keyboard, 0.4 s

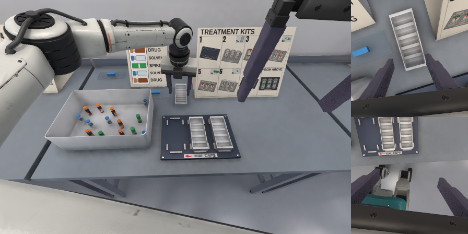R 188 165 171, 0 100 0, 98 0 -17, 128. L 17 417 472, 3 99 16, 99 0 -16, 69. Base. Head 10 52. Camera 487, 0 79 61, 100 0 0

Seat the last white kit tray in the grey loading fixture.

L> d7 f23 w36 i1 q7
